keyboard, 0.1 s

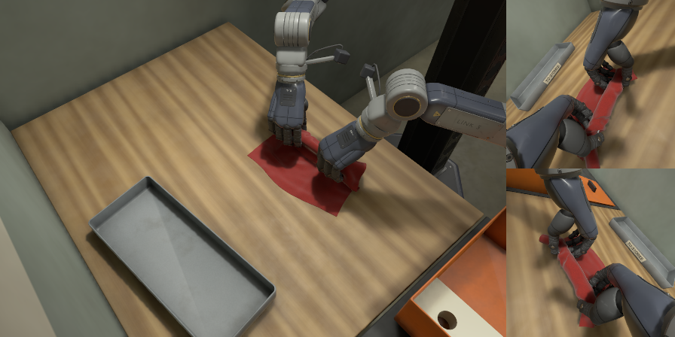R 71 715 609, 13 98 13, -25 16 -96, 20, tips 24 31 124, 21 70 127, 4 61 126, -13 54 122, -28 56 109. L 153 716 522, 14 98 13, 97 -16 19, 22, tips 23 -29 125, 21 -70 127, 4 -62 126, -13 -55 122, -28 -57 110. Base. Camera 1574, -4 81 58, 100 5 0

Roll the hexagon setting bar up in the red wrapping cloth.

R> r1 i3 l3 x15 thumb 0 -1 1 L> a1 r1 i2 l2 x15 thumb 0 1 1 middle 0 -1 1
